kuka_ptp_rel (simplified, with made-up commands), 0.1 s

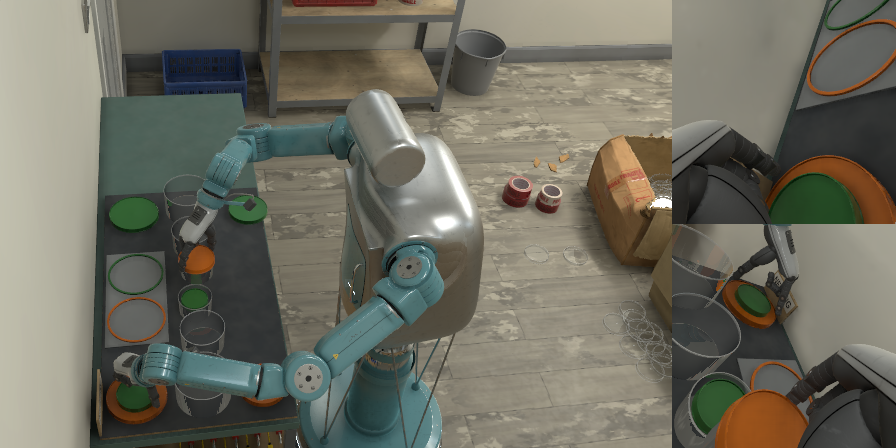R joints 76 28 -59 109 57 -82 30, 513 -45 136, 0 1 -100, 77 64 1, 54, tips 15 1 125, 15 95 126, 6 44 63. L joints 70 28 -40 56 70 -70 -35, 667 248 48, 1 -1 -100, -70 71 -1, 71, tips 15 12 123, 15 -104 124, 6 -43 74. Torso joints 269. Base. Camera 567 1256 1515, -20 -69 -69, -98 19 10

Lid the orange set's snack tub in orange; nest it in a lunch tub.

R: PTP_REL {A1 1.11, A2 -3.56, A3 -1.45, A4 -2.29, A5 -1.29, A6 -0.14, A7 1.54}
R: GRIP(39.0)
L: PTP_REL {A1 0.04, A2 0.05, A3 0.00, A4 0.15, A5 -0.02, A6 -0.07, A7 0.12}
L: GRIP(71.1)
